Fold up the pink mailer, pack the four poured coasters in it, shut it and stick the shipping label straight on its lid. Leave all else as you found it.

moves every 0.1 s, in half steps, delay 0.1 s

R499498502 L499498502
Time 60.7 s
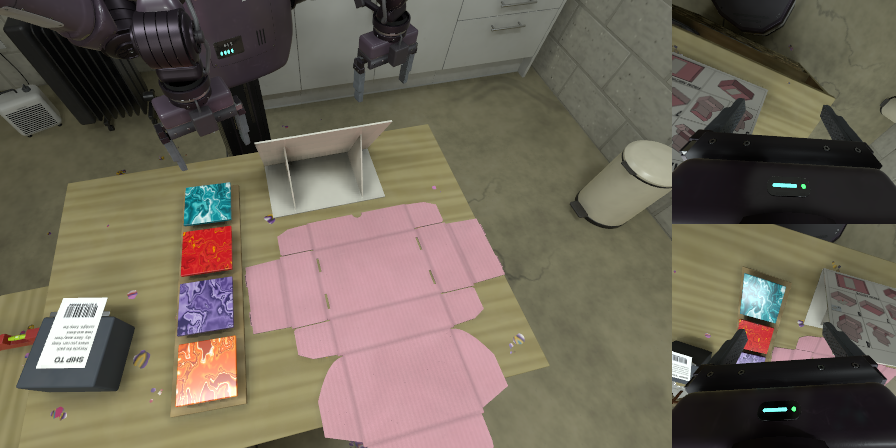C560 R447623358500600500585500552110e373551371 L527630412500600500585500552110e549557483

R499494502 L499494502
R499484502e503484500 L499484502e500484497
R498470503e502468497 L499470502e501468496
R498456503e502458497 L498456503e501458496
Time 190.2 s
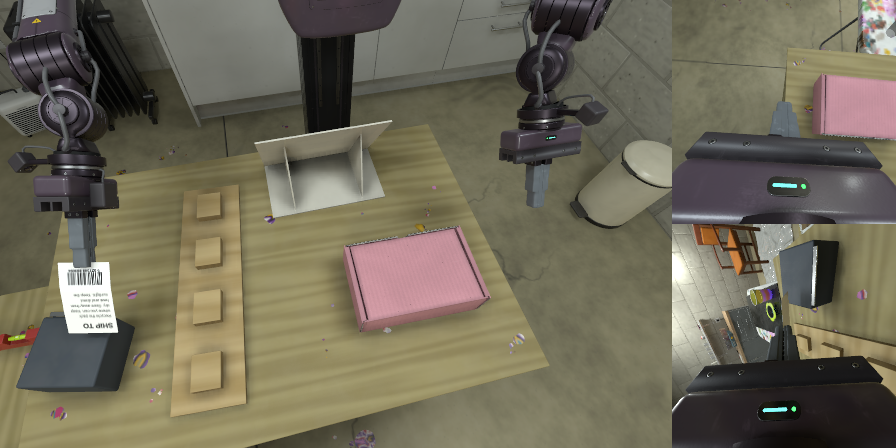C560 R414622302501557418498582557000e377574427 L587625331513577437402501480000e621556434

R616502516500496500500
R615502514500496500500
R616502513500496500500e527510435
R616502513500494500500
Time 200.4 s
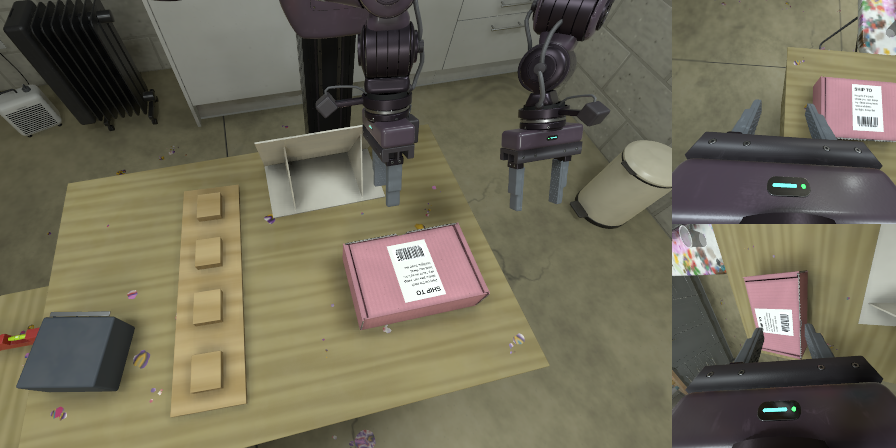C560 R519615335508590458482543588073e439543380 L588625331513577437402500480078e622556435

R432436536502500501529e442430549
R457460523e469460531 L499498502
Re493488510
hold
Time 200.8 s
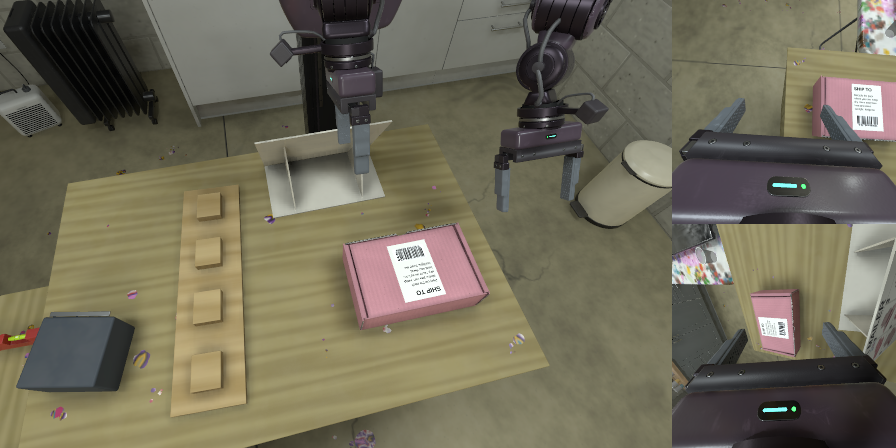C560 R507604341508590458482543588110e431533387 L587625332513576437402500480110e622556435

hold
hold
hold
L496496505
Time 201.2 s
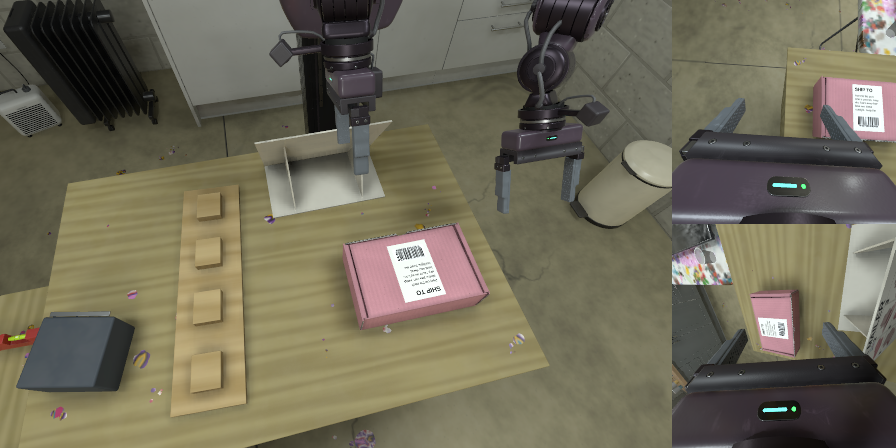C560 R508604341508591458482542589110e431533387 L588625332513577437402500480110e622556435

L495496504
L496496502
hold
hold
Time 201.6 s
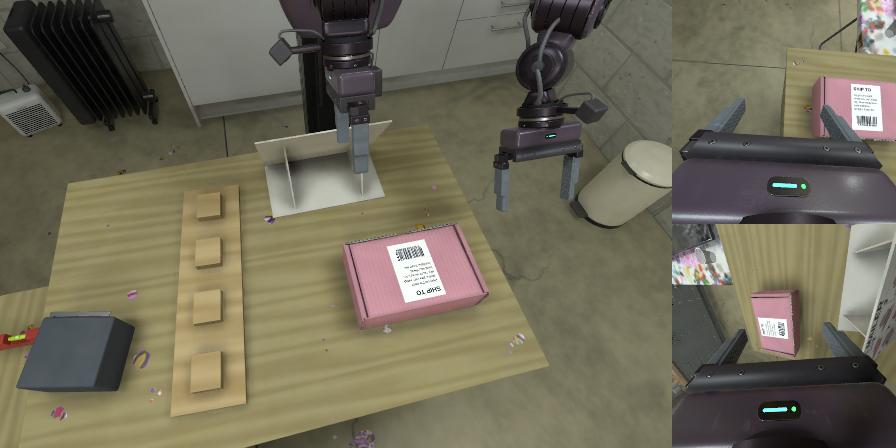C560 R508604341508591458482542589110e431533387 L587625332513577437402500480110e622556435

hold
hold
hold
hold
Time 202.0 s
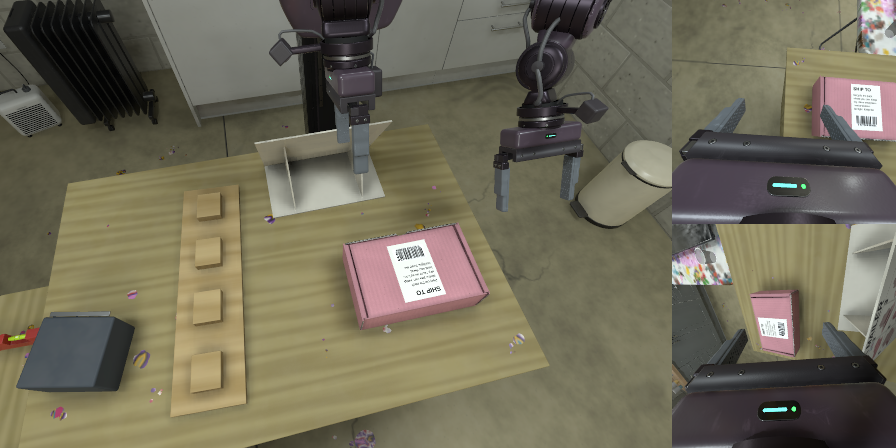C560 R508604341508591458482543589110e431533387 L587624332513577437402500480110e622556435

hold
hold
hold
hold
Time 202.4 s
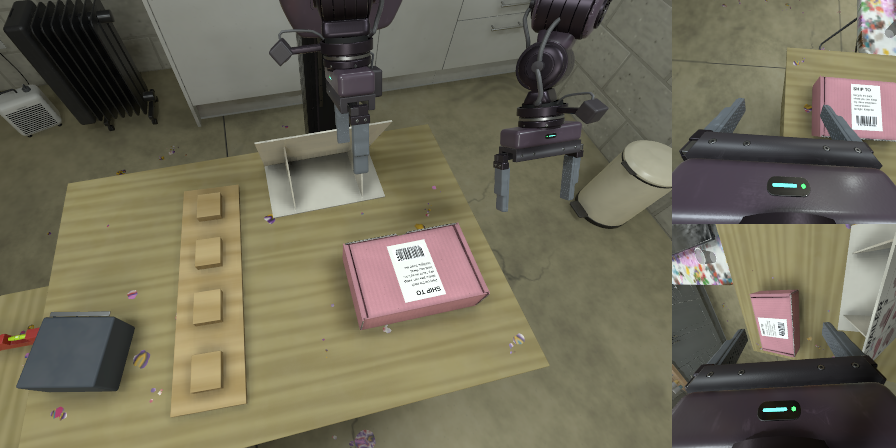C560 R508604341508591458482543589110e431533387 L587624332513577437402500480110e622556435

done
